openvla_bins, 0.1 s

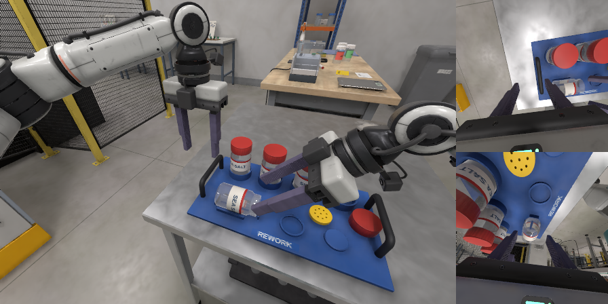R 76 86 387, -64 45 62, -33 57 -75, 78. L -69 -10 469, 0 81 59, 93 23 -30, 70. Base. Camera 388, 0 -80 -60

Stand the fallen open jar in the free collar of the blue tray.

127 129 130 129 129 131 155 128 128 128 128 128 128 139 128 128 128
